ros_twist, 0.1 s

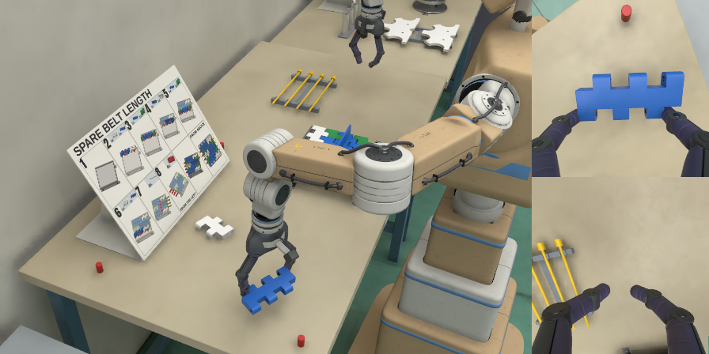R 440 -307 1003, 0 0 -100, -98 18 0, 24, tips 0 -21 146, 0 20 146. L 321 559 934, 1 0 -100, 41 91 0, 91, tips 0 55 146, 0 -52 147. Base. Camera -63 1286 1830, 37 -70 -61, -88 -47 0

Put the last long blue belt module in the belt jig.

right_twist: {linear: {x: 0.000, y: 0.000, z: 0.000}, angular: {x: 0.00, y: 0.00, z: 0.00}}
right_gripper: {position: 0.024}
right_thumb: {thumb_x: 0.000, thumb_y: 0.000, thumb_z: 0.000}
right_index: {index_x: 0.000, index_y: 0.000, index_z: 0.000}
left_twist: {linear: {x: -0.032, y: -0.116, z: 0.048}, angular: {x: -0.02, y: 0.00, z: -0.71}}
left_gripper: {position: 0.076}
left_thumb: {thumb_x: 0.000, thumb_y: 0.000, thumb_z: 0.000}
left_index: {index_x: 0.000, index_y: 0.000, index_z: 0.000}
cmd_vel: {linear: {x: 0.000, y: 0.000}, angular: {z: 0.00}}
